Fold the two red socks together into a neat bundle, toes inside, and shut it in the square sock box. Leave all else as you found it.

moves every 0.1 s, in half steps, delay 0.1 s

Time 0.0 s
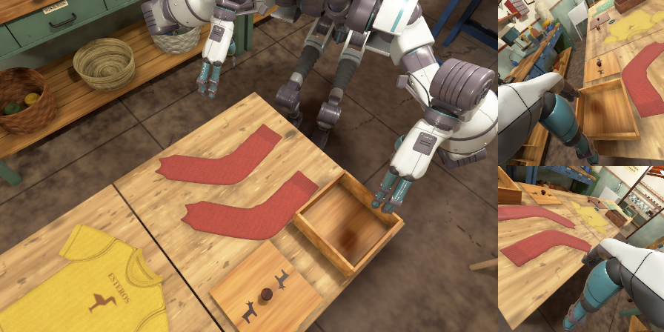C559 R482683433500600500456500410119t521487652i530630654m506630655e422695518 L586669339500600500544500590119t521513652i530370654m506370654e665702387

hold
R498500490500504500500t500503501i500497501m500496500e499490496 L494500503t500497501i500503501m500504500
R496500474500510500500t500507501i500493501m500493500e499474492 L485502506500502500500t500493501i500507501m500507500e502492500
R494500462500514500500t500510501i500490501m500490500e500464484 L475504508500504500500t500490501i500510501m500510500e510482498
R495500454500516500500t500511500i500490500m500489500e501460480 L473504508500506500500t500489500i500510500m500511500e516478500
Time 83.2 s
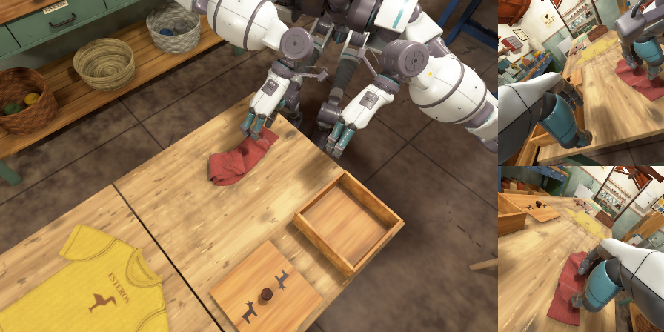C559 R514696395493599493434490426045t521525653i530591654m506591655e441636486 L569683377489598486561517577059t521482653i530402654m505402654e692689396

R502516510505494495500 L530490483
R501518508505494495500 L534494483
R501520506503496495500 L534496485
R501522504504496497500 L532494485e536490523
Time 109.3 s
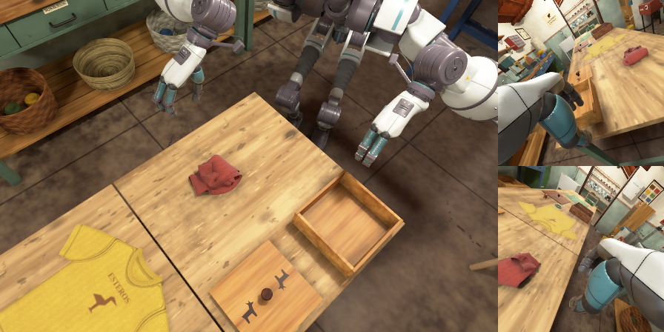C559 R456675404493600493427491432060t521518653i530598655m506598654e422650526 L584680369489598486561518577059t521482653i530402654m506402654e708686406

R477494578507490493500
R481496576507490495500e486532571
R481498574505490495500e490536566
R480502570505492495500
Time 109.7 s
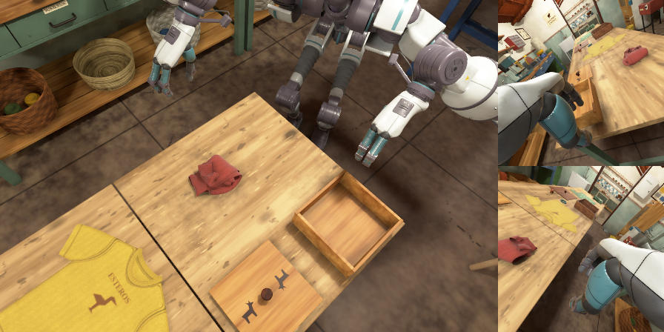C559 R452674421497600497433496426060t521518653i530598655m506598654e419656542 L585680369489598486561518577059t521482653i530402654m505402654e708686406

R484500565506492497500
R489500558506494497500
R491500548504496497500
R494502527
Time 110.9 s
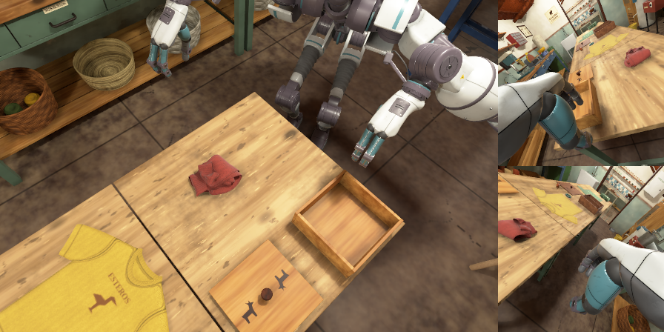C559 R448674437500600500437500422060t521518653i530598655m506598654e419660556 L580679369490599487557517581073t521488653i530395654m505395654e699687400

L443490499504484497500t500512500i500489500m500489500
L437490497504484497500t500512500i500489500m500489500
L433492498504482497500t500511500m500489500
L431494498504480497500t500510500i500491500m500489500e407478460
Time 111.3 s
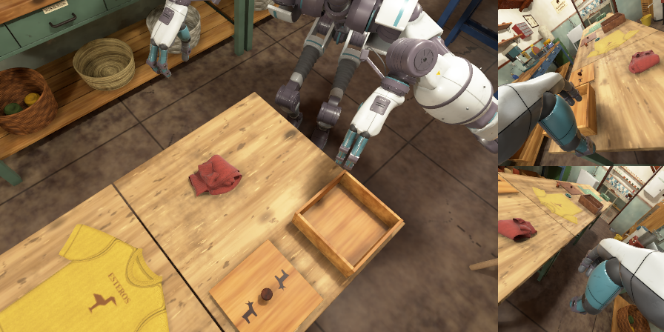C559 R448674437500600500437500422060t521518653i530598655m506598654e419660556 L567677368493599489547513587102t521503653i530381655m505381654e680686389

L427492497504478497500t500509499i500493500m500491500e418452466
L425492497502476498500e423434471
L423494500502476498500i500496499e424428477
L421498498502474498500e418426482
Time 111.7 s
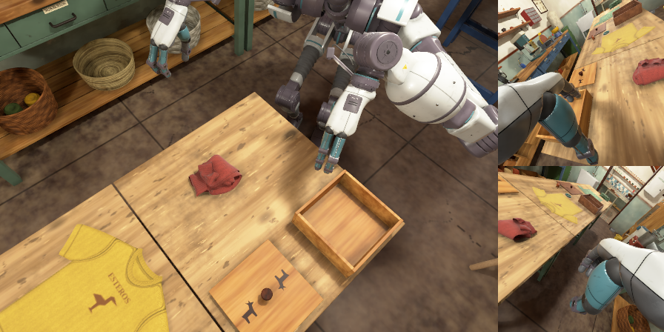C559 R448674437500600500437500422060t521518653i530598655m506598654e419660556 L552676368496600491532509594119t521514652i530373654m505371654e662674383

L417500496502472498500e419418488
L415504497502470500500e412420493
L415502497502470500500e413412501
L412504495504468499500e410404510
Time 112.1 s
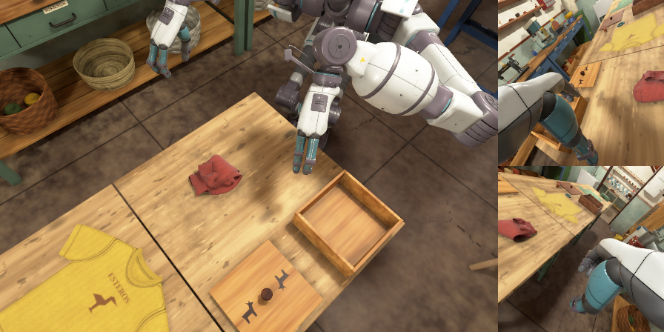C559 R448674437500600500437500422060t521518653i530598655m506598654e419660556 L534676367499600493510507599119t521514652i530370654m505370654e643656381

L412502493502468502500e403416513
Re500502502 L414508493502466502500e401432517
L418512490502466502500e397458518
L422508490500468502500e399478517
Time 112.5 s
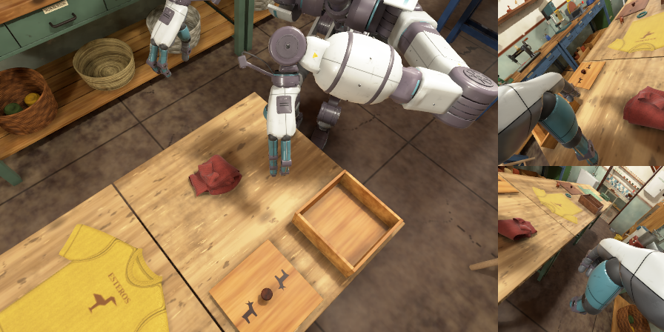C559 R448674437500600500437500422060t521518653i530598655m506598654e419660556 L515678365501600497485504599119t521514652i530370653m505370654e621641385

L424512493502470502500e400476523
L426510495500470502500e405472529
L433512496500472502500e411490526
L437518495500476500500e417502525
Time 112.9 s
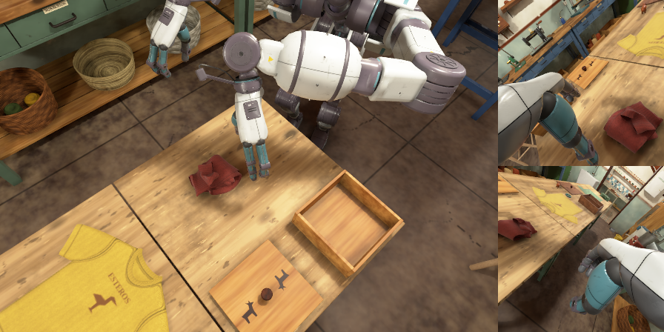C559 R448674437500600500437500422060t521518653i530598655m506598654e419660556 L499680364501600498462502593119t521514652i530370653m505370654e600637390

L440526493500478500500e420492530
L445530494498478500500e426494531
L453540495498480500500e437514524
L461550496498484502500
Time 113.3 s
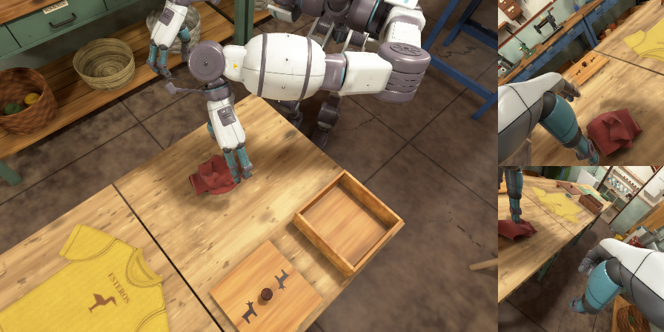C559 R448674437500600500437500422060t521518653i530598655m506598654e419660556 L487686363501600499447501585119t521514652i530370653m505370654e584638396

L475552498498490502500
L490546498498496500500
L498542500
L500540500
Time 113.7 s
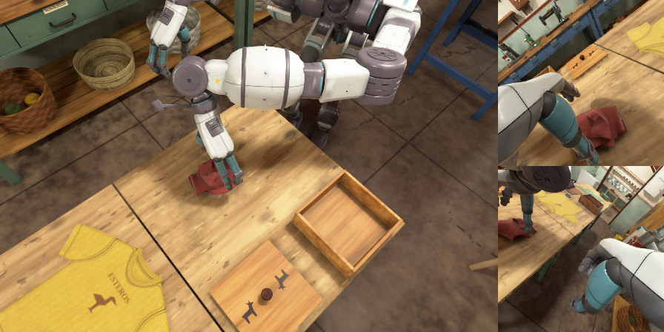C559 R448674437500600500437500422060t521518653i530598655m506598654e419660556 L482696362501600498441502581119t521514652i530370653m505370654e579644396

L500526500
hold
L500500500
hold
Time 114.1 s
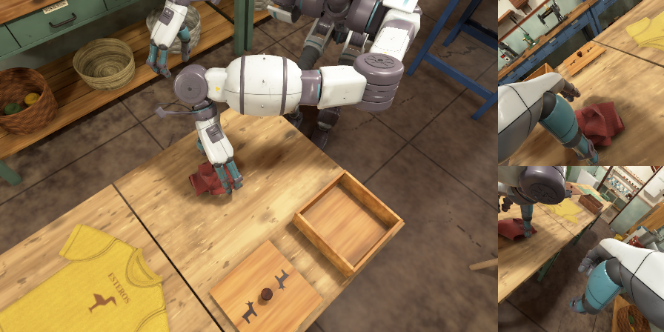C559 R448674437500600500437500422060t521518653i530598655m506598654e419661556 L482701362501600498442502581119t521514652i530370653m505370654e579646395

L500502500
L500508500500498500500e500496502
L500514500500496500500
L500518502500494500500
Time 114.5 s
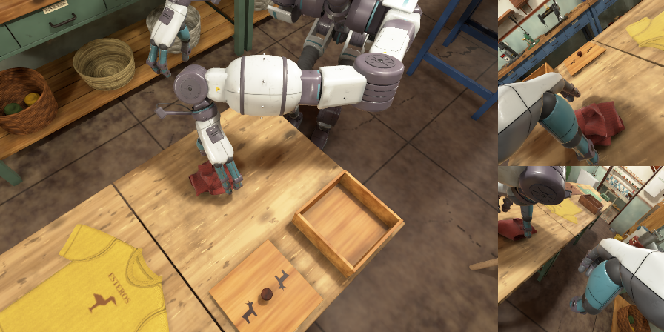C559 R448674437500600500437500422060t521518653i530598655m506598654e419660556 L482702362501600498441502581119t521514652i530370653m505370654e579646396

L502524502502494500500
L502526500500494500500e498506500
L502524500500496500500e492496503
L500520502500496500500e495492505
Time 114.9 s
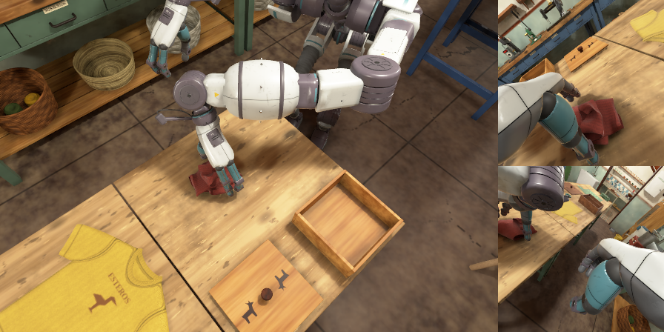C559 R448674437500600500437500422060t521518653i530598655m506598654e419660556 L482707362501600499437502578119t521514652i530370653m505370654e578647396

L500516502500496500500e495492505
hold
L500502500
hold
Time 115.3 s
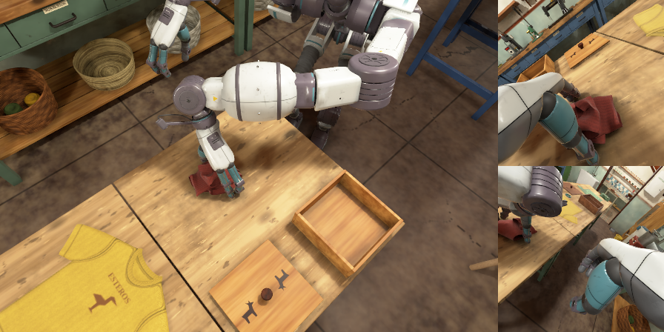C559 R448674437500600500437500422060t521518653i530598655m506598654e419660556 L482710362501600499436502577119t521514652i530370653m505370654e577646396

hold
Lt500493501i500502500m500502500
Lt500490501i500505501m500506500
Lt500488501i500508501m500509500
Lt500489500i500509500m500510500
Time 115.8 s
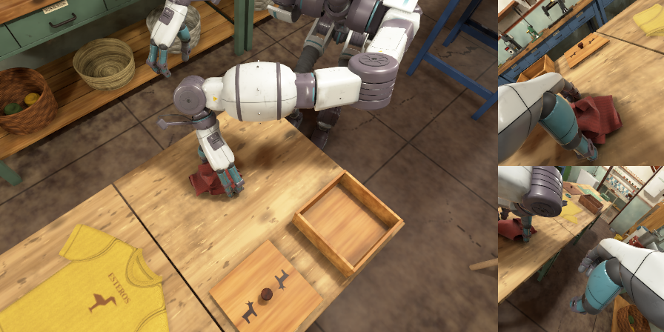C559 R448674437500600500437500422060t521518653i530598655m506598654e419660556 L482710363501600499436502577108t521504653i530375654m505376654e577646396

Lt500489500i500510500m500511500
Lt500489500i500510500m500511500
Li500510500m500511500
Lt500493500i500511500m500511500
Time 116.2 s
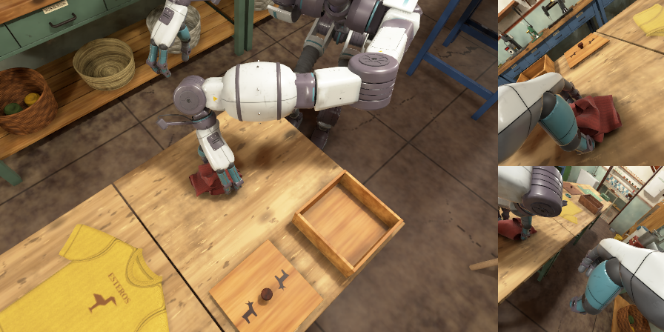C559 R448674437500600500437500422060t521518653i530598655m506598654e419660556 L482710363501600499436502577082t521492653i530389655m505389654e577646396

Li500505500m500505500
Lt500499500i500501500m501500500
Lt500490500i500506500m500502500
Lt501481499i500512500m500506500
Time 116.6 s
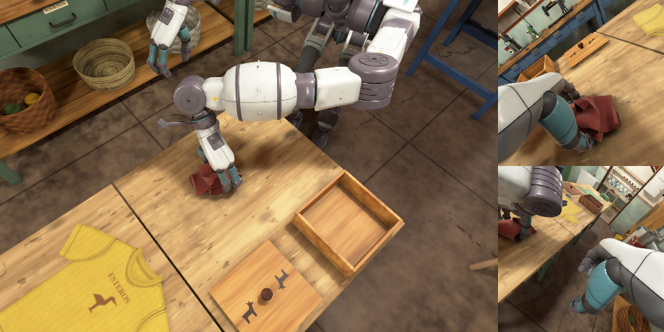C559 R448674437500600500437500422060t521518653i530598655m506598654e419660556 L482710363501600499436502577073t521488653i530395655m506394654e577646396

Lt501479498i500513499m500508499
Lt501486498i500509499m500507499
Lt500495500i500505500m500507500
Lt500501501
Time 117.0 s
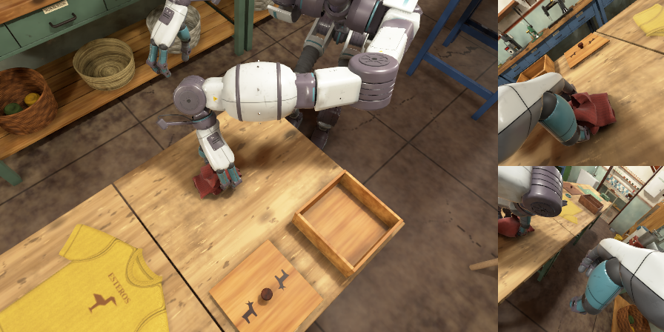C559 R448674437500600500437500422060t521518653i530598655m506598654e419660556 L482710362501600499436502577044t522469652i530408654m506403654e577646396

Lt499502501m500504500
Lm500504500
hold
Lt500502500
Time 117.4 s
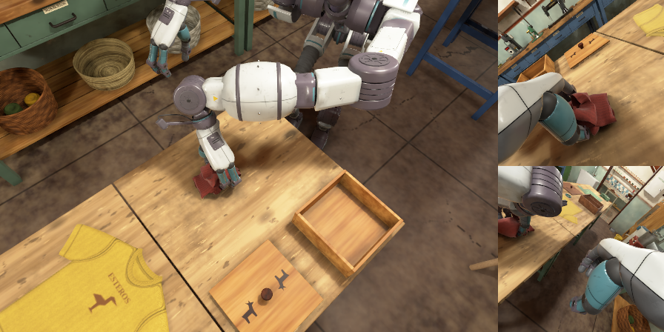C559 R448674437500600500437500422060t521518653i530598655m506598654e419660556 L482709362501600499436502577042t522471652i530409654m506407654e577646396

hold
Lt500502501
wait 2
L500498500
L500496500
L502490500m500501500
